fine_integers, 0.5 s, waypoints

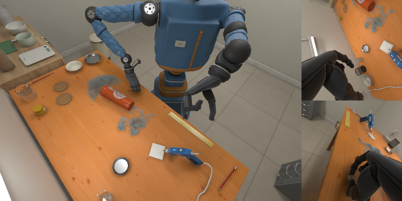R 294 -337 7, 1 0 -100, 91 41 0, 2, tips 17 33 107, 25 59 108, 6 44 64, -13 41 57. L 723 -97 382, 74 5 -67, 19 94 29, 46, tips 17 -4 123, 27 -88 125, 6 -44 74, -13 -40 66. Camera 958 -276 789, -59 5 -81, 1 100 5
29439,-33718,652,17018,26329,-14,170,1692,3316,10733,2503,5885,10846,560,4388,6448,-1341,4144,5730,72290,-9682,38154,3704,22876,2393,4603,1684,-356,12312,2736,-8840,12481,560,-4378,7449,-1310,-4014,6646

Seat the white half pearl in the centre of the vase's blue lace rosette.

29513,-33848,989,16927,26186,-89,0,1819,3996,10444,2501,5276,10508,560,4490,6366,-1341,4242,5636,72297,-9661,38149,3702,22872,2392,4618,1677,-331,12324,2753,-8819,12483,560,-4382,7431,-1315,-4012,6618
